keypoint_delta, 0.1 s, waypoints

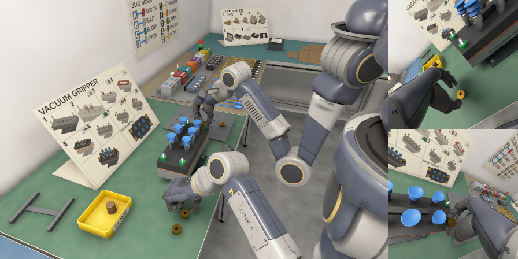R 33 476 725, -1 100 0, -64 0 77, 21, tips 15 26 124, 24 61 126, 7 64 126, -10 40 66, -21 39 60. L -27 566 433, 0 100 0, 92 0 -39, 37, tips 15 -21 125, 24 -73 126, 6 -73 126, -10 -40 66, -22 -39 59. Base. Camera 1411, 0 57 82, 100 0 0

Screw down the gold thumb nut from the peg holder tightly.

R500500500481499512523499487t505541482i496480491m498478489r500500497l500500498 L500500500503500498495500501t500500500i500500500m500500500r500500499l500500500 B500500500
